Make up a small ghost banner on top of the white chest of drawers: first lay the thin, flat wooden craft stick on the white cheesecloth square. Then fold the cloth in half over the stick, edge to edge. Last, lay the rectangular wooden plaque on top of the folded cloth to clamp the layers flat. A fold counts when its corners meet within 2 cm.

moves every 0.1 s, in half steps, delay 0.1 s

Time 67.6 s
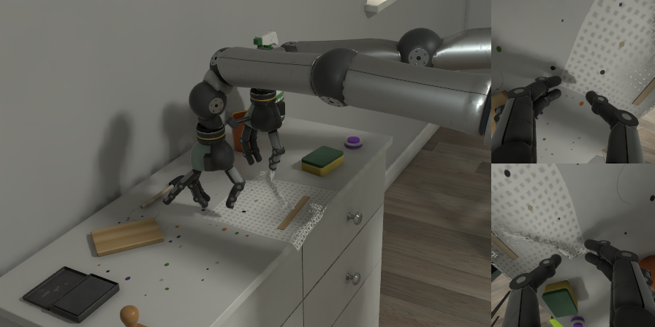C526 R501679613500600500443500582037t500472645i523526647m500526647r477602629e586613602 L472680571500600500598500483038t500529645i523473647m500473647r477397629e533596526

R514524499500506500500 L511520496e500516497
R510520498 L508518496
R508518499 L508516496
R507512498 L508510496
R507508498 L508508496
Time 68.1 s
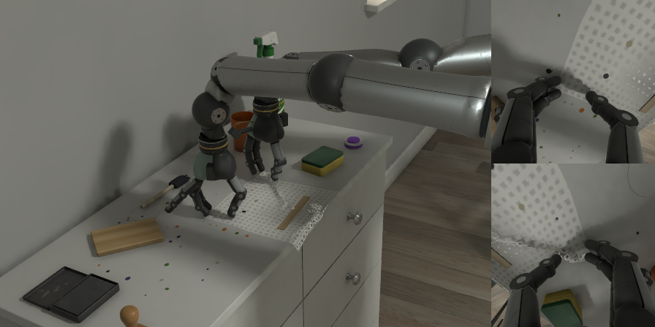C526 R502685613500600499446501584036t500472645i523526647m500526647r477602629e587618602 L473685571499600500598501482038t500529645i523473647m500473647r477397629e532598524

R507504498 L507504495
R507504498 L507506495m500499500
R506502500 L505506497
hold
Lt500500501
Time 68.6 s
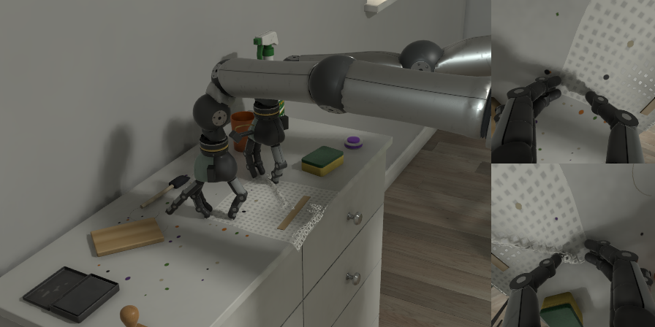C526 R502687613500600499446501584036t500472645i523526647m500526647r477602629e587618602 L473686571499600500598501483038t500529644i523473647m500473647r477397629e532599524

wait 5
Rt500500499
hold
hold
hold
Rt500499500
R505500497t500503501i500496500m500497500 L508504496t500496500i500504500m500504500
R508500494i500495500m500495500 Lt500495500i500505500m500505500
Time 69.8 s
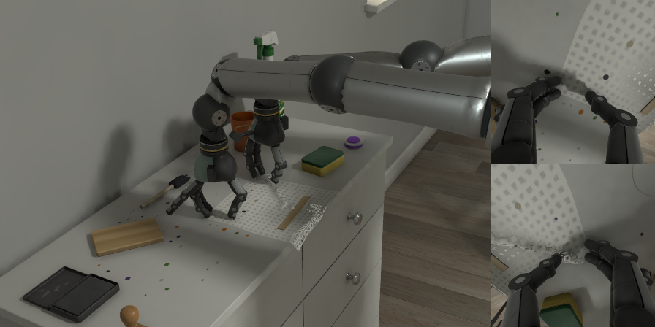C526 R502687613500600500446500584036t500472644i523526647m500526646r477602629e587619602 L473686571499600500598501483038t500528645i523473647m500473647r477397629e532599524

R509502492t500504500i500495500 L510504495t500495500i500505500m500505500
R510502495t500505500i500495500m500495500 L511504496t500495500i500505500m500505500
R508502494t500504500i500495500m500495500 L510504495t500496500i500505500m500505500
R508502494t500504500i500495500 L510504495t500496500i500505500m500505500
R509502492t500504500i500495500m500496500 L508504496t500496500i500505500m500505500
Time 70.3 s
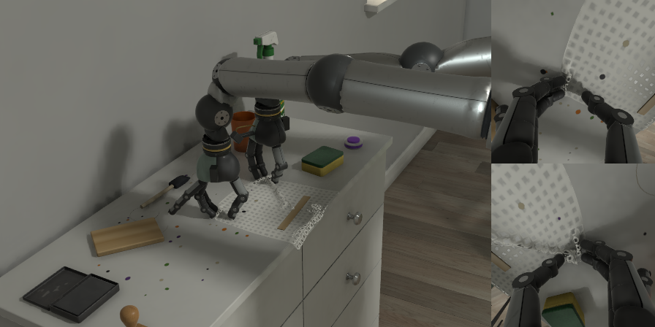C526 R503687612500600500446500584022t500479644i523518647m500519646r477602629e587620602 L475686571499600500598501483023t500521644i523481647m500481647r477397629e530597521

R511502493t500504500i500495500m500496500 L511504496t500496500i500505500m500505500
R510502495t500503501i500495500m500496500 L511504496i500505500m500505500
R508502494t500503501i500495500m500496500 L511504496t500497501i500505500m500505500
R508502494t500503501i500495500m500496500 L511504496t500497501i500505500m500505500
R510502495t500504500i500495500m500496500 L511504496t500497501i500505500m500504500
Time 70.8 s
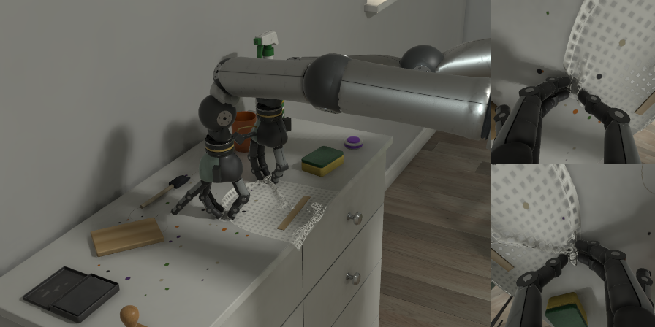C526 R504687610500600500446500584011t500485644i523511647m500513646r477602629e588621601 L476686570498600500598502483010t500516644i523489646m500488646r477397629e529596518

R510502495t500504500i500495500m500496500 L511504496t500497501i500505500m500505500
R508502494t500504500i500495500m500496500 L511504496t500497501i500505500m500504500
R508502494t500503501i500495500m500496500 Lt500497501i500505500m500504500
R510502495t500503501i500495500m500496500 L508504496t500496501i500505500m500505500
R508502496t500503501m500496500 L508504496t500496500i500505500
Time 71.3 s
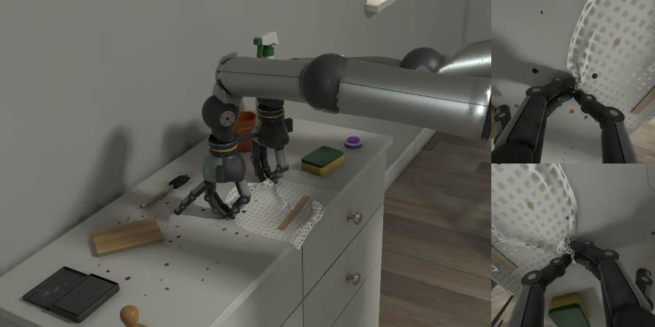C526 R505687609500600500446500584000t500490644i523503647m500508647r477602629e588623601 L478686570498600500598502483000t500509644i523496647m500494647r477397629e528595516

Rt500504500m500495500 Lt500496500m500505500
Rt500505500m500499500 Lt500495500m500505500
Rt500503498i500498499m500496498
Rt500506497i500495498m500493497r500497503 L504506498500502500500t500494500
Rt500509496i500494497m500490496r500494505 Lt500495497i500503499m500506497r500501501
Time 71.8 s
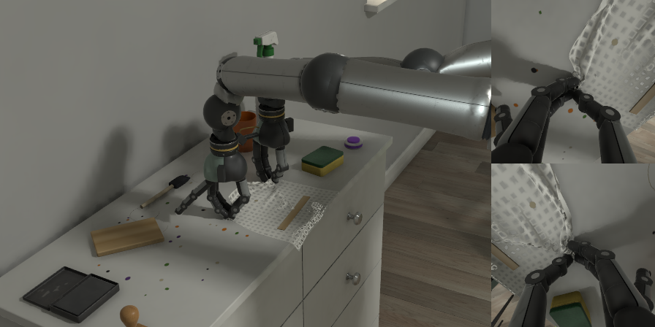C526 R505686609500600500446500584000t500492645i523500646m500509647r477602629e588623601 L478685570498600501598502483000t500508646i523500646m500495648r477397629e528594515

Rr500494505 Lt500491496i500505498m500510496r500506505
Rr500494505 Lt500490495i500505497m500511495
Rr500494505 Li500504498r500506505
Rr500493505 Lr500506505
Rr500493505 Li500501500r500506505
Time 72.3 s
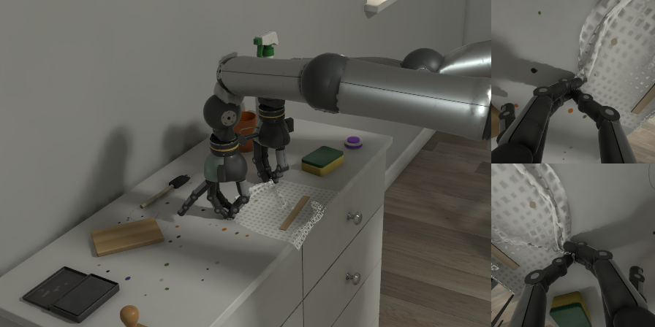C526 R505686609500600500446500584000t500492645i523495644m500509647r477594636e588623601 L478685570498600501598502482000t500507646i523505644m500494648r477404634e528594515

Lr500507505
Rr500496503
Rr500498501
Rr500499500 Lr500503502
Rr500501499 Lr500503502
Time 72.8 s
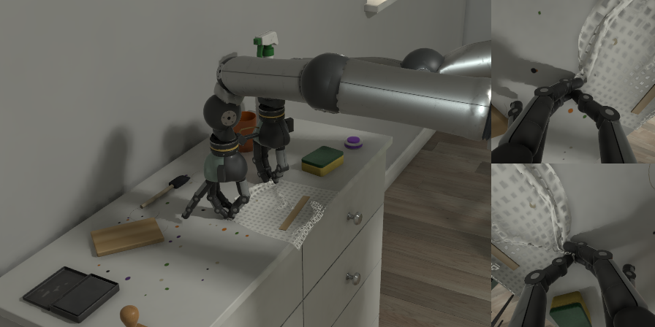C526 R505686609500600500446500584000t500492645i523495644m500509647r477586642e588623601 L478685570498600501598502482000t500507646i523506644m500494648r477411640e528594515

hold
hold
hold
hold
hold
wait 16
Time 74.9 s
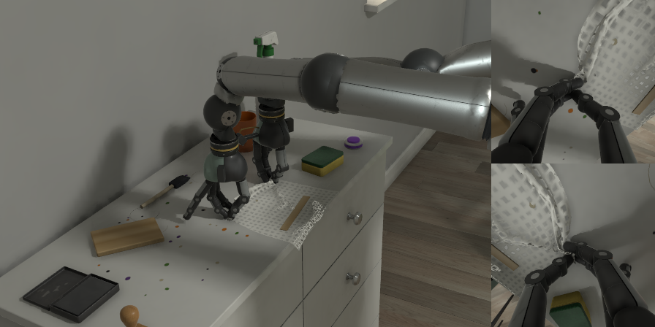C526 R505686609500600500446500584000t500492645i523495644m500509647r477584643e588623601 L478685570498600501598502482000t500507646i523506644m500494648r477414642e528594515

hold
hold
hold
hold
hold
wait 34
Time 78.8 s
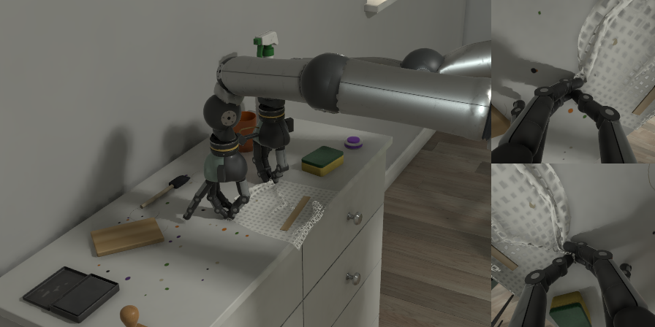C526 R505686609500600500446500584000t500492645i523495644m500509647r477584643e588623601 L478685570498600501598502482000t500507646i523506644m500494648r477414642e528594515

hold
hold
hold
hold
hold
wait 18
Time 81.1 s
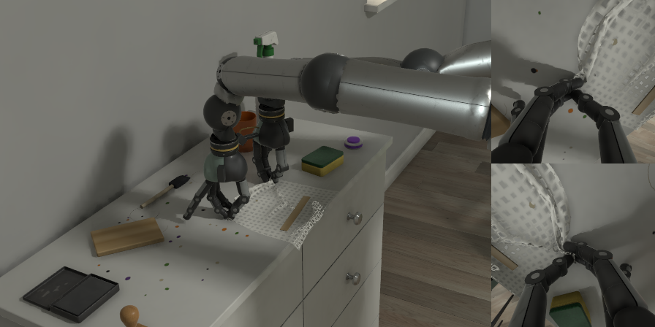C526 R505686609500600500446500584000t500492645i523495644m500509648r477584643e588623601 L478685570498600501598502482000t500507646i523506644m500494648r477414642e528594515

hold
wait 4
R507502498 L501500498
L501494498
R504500498 L501490498
L503484500
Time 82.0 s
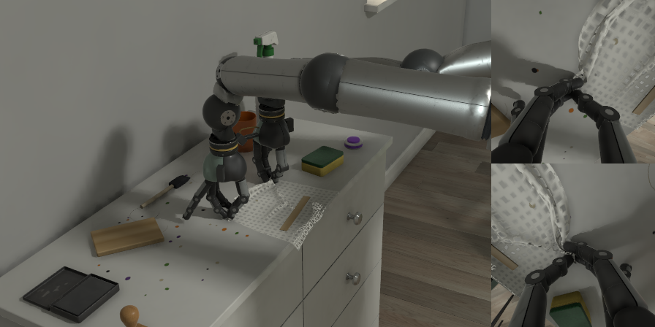C526 R505686609500600500446500584000t500492645i523495644m500509648r477584643e588623601 L478685570498600500598502482000t500506645i523506644m500494648r477414642e528594515

R507498498 L503484500m500512495
L504484501
L503486500
R506496500 L503486500
L504490498
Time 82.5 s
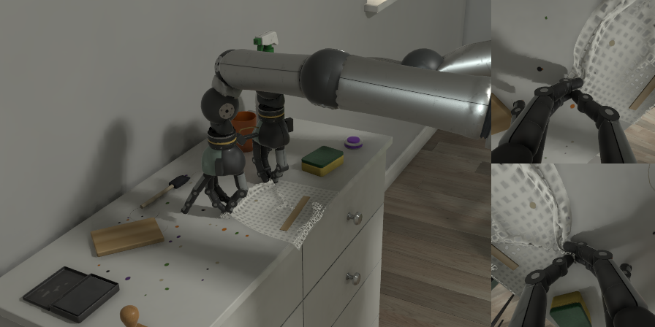C526 R505686609500600500446500584000t500493645i523495644m500510648r477584643e588623601 L477681570498600501598502482000t500506645i523506644m500494649r477414642e528592516

hold
hold
hold
hold
Lt500500499i500490503m500502498r500498499
L505498497r500493495
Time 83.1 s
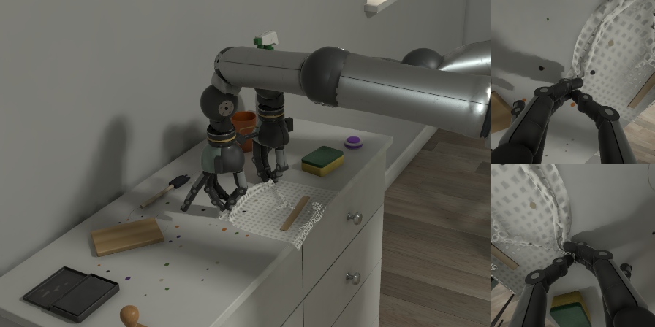C526 R505686609500600500446500584000t500493645i523495644m500510648r477584643e588622601 L477680570498600501598502482000t500506645i523505644m500493649r477414642e528592516

Li500492502m500503498r500490492
Lt500496499i500499500m500505498r500489492
Lt500493498i500503499m500507497r500491493
Lr500495496
Lt500497498i500500499m500506497
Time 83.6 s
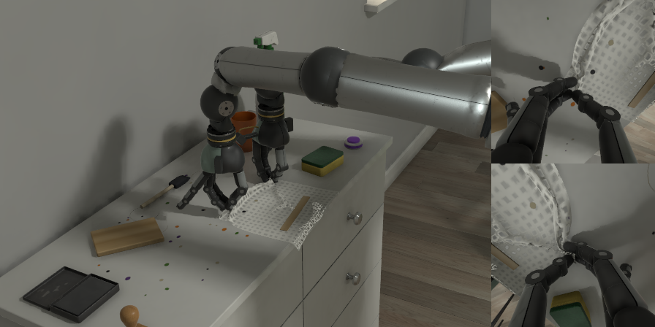C526 R505686609500600500446500584000t500493645i523495644m500510648r477585643e588622601 L477680570498600501598502482000t500506645i523499646m500493648r477405635e528592516

Lt500499499i500498500m500505498r500496497
Lt500498499i500498500r500495495
Lt500494498i500501500m500508497r500496497
Lt500494497i500503499r500500499
Lt500495498i500502499r500501500
Lt500496498i500500499m500507497
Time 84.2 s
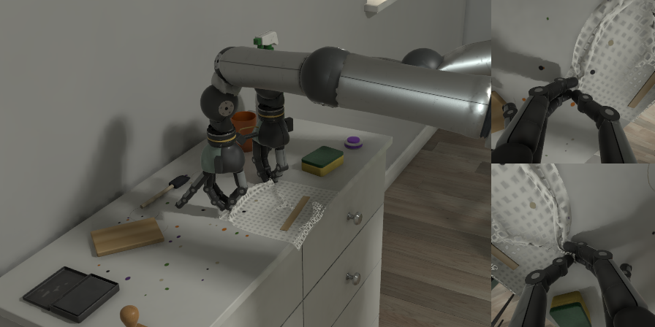C526 R505686609500600500446500584000t500493645i523495644m500510648r477585643e588622601 L477680570498600501598502482000t500505645i523499645m500492648r477405635e528592516

Li500499500r500497498
Lt500496498i500500501
Lt500495498i500501501m500508497r500496497
Li500501500r500499499
Lt500496499i500499500m500507498r500499499
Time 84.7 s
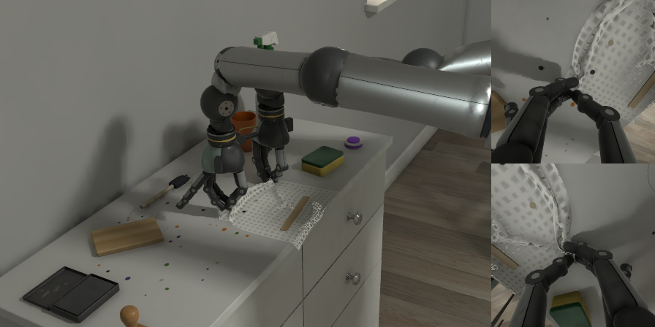C526 R505686609500600500446500584000t500493645i523495644m500510648r477585643e588622601 L477680570498600501598502482000t500506645i523499646m500492648r477405635e528592516

Lt500497499m500506498r500498498
Lr500496496
Lt500499499i500498501m500505498r500497498
Lt500508500i500489502m500495499r500494495
L504494498t500519501i500477502m500482499r500493494
L503492497t500523500i500473500m500477499r500493494
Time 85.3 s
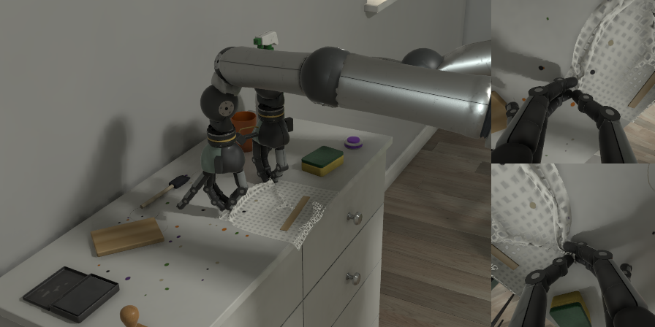C526 R505686609500600500446500584000t500493645i523495644m500510648r477585643e588622601 L477680570498600501598502482000t500508645i523496646m500492648r477405636e528592516

Lt500523499i500477499m500479499
L503494497t500516499r500494495
hold
L504494498
L505494497
